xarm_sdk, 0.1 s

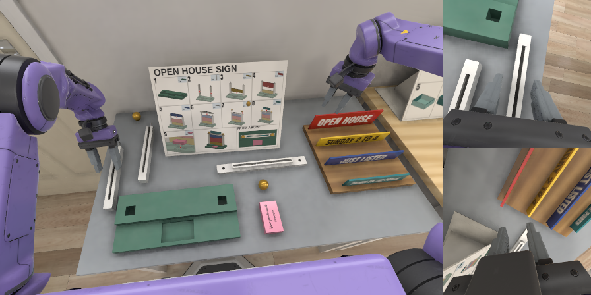R 540 -397 942, 0 0 -100, -75 -66 0, 32. L 459 314 831, -55 -3 -83, -5 100 0, 48. Base. Head -6 56. Camera 121 -7 1384, 56 -6 -83, -10 -99 0
right.set_servo_cartesian([539.9, -397.2, 942.3, -179.9, 0.0, -48.5])
right.set_gripper_position(293)
left.set_servo_cartesian([458.5, 313.8, 831.3, 179.9, -33.7, -176.9])
left.set_gripper_position(430)
base.move(0.0, 0.0, 0.0)
head.move(-5.9, 56.0)

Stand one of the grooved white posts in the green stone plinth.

right.set_servo_cartesian([539.9, -397.3, 942.1, -179.9, 0.0, -48.5])
left.set_servo_cartesian([422.8, 316.6, 818.5, 179.7, -37.6, -176.2])
